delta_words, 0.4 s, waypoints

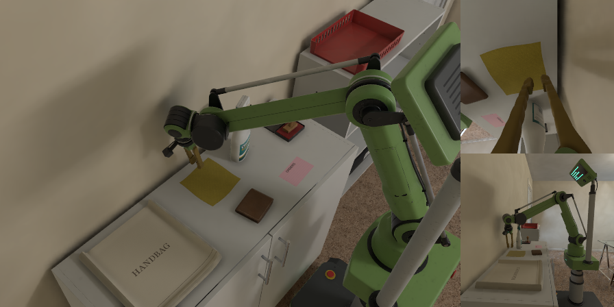R -76 1181 1030, 18 96 22, -78 0 63, 17. Camera 1258, 3 74 67, 100 -4 0

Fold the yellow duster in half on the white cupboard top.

R left 13 down 57 away 7 tipaway 0
